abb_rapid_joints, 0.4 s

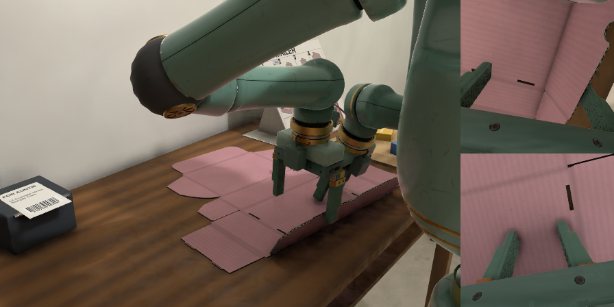R joints 5 7 -42 107 25 -106 76, 356 -67 17, 35 -1 -94, -2 -100 0, 50. L joints 63 26 -100 114 81 -98 33, 311 72 59, 4 0 -100, -100 1 -4, 110. Torso joints 389. Base. Camera -165 675 463, 69 -62 -38, -67 -74 0
T_ROB_R: MoveAbsJ [4.7,6.8,-41.6,107.3,24.6,-106.2,76.5], vmax, fine, tool0;
T_ROB_R: g_MoveTo 49.9;
T_ROB_L: MoveAbsJ [62.8,26.1,-100.3,113.7,80.8,-97.5,32.8], vmax, fine, tool0;
T_ROB_L: g_MoveTo 110.0;
Set_torso [388.9];
Set_base [0.0,0.0,0.0];

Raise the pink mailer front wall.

T_ROB_R: MoveAbsJ [5.0,7.3,-42.0,105.9,24.8,-104.6,75.9], vmax, fine, tool0;
T_ROB_R: g_MoveTo 50.0;
T_ROB_L: MoveAbsJ [62.1,26.2,-100.7,113.9,79.9,-97.4,33.3], vmax, fine, tool0;
Set_base [-0.1,-0.2,0.0];
